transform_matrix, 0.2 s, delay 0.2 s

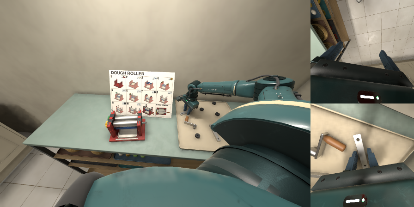R 411 -492 18, 1 0 -100, 99 -11 1, 29. L 275 419 253, 0 0 -100, -50 87 0, 110. Base. Head -31 43. Camera 100 -43 563, 62 -38 -69, -52 -86 0
right matrix: 0.111 0.994 0.006 0.411 0.994 -0.110 -0.002 -0.492 -0.001 0.006 -1.000 0.018; gripper: 0.029
left matrix: -0.865 -0.501 0.004 0.275 -0.501 0.865 -0.002 0.419 -0.002 -0.004 -1.000 0.253; gripper: 0.110
base: 0.000 0.000 0.000
head: -0.542 0.755

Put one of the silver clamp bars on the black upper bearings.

right matrix: 0.110 0.994 0.007 0.411 0.994 -0.110 -0.002 -0.492 -0.001 0.007 -1.000 0.019; gripper: 0.000
left matrix: -0.865 -0.501 0.004 0.274 -0.501 0.865 -0.002 0.419 -0.002 -0.003 -1.000 0.253
